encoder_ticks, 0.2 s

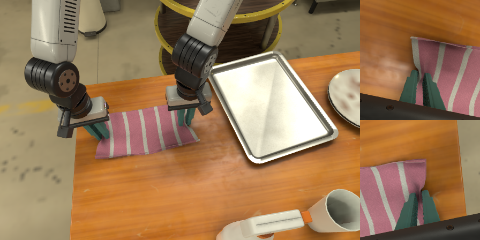R joints 37 52 2 80 -6 46 -33, 584 -489 14, 0 9 -100, 3 -100 -9, 12. L joints -35 63 3 79 -10 41 46, 576 -247 13, 0 -8 -100, 4 -100 8, 13. Camera 945 -308 654, -50 6 -86, 15 99 -1
2466,2638,2068,2958,1976,2571,1669,12,1652,2770,2083,2941,1934,2511,2575,13

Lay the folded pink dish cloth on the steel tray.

2465,2640,2073,2964,1980,2568,1669,6,1657,2777,2093,2935,1940,2503,2570,7
